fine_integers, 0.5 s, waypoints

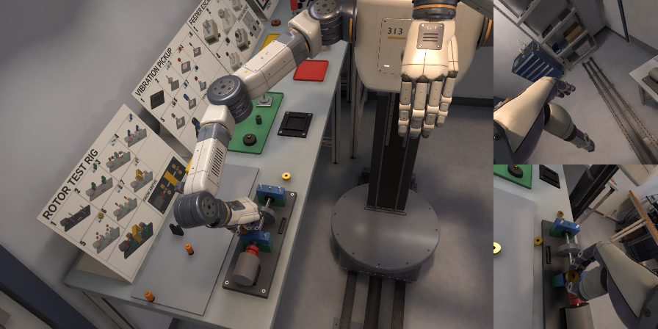R 565 -349 99, 1 0 -100, -84 54 -1, 16, tips 15 30 124, 24 61 126, 6 60 125, -10 43 56, -22 42 51. L 508 -7 487, 0 0 -100, -100 0 0, 96, tips 15 12 123, 21 -106 124, 4 -106 125, -13 -107 122, -28 -104 102. Base. Camera 1068 -37 948, -61 -32 -73, -30 94 -16
56473,-34885,9920,-15088,27528,-105,1616,1511,2959,12442,2358,6140,12562,587,6010,12497,-1016,4271,5584,-2185,4165,5105,50779,-678,48687,22213,-22212,-1,9600,1502,1198,12309,2112,-10565,12424,398,-10619,12530,-1256,-10691,12154,-2816,-10436,10223,0,0,0

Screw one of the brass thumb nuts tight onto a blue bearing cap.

56441,-34843,9851,-1951,31329,-77,121,1837,5196,11637,2209,5047,12133,608,5233,12170,-1012,4163,5703,-2107,4079,5196,50774,-687,48688,22210,-22216,-4,9600,1502,1196,12309,2112,-10564,12424,398,-10617,12530,-1256,-10692,12153,-2815,-10435,10223,-55,1,0
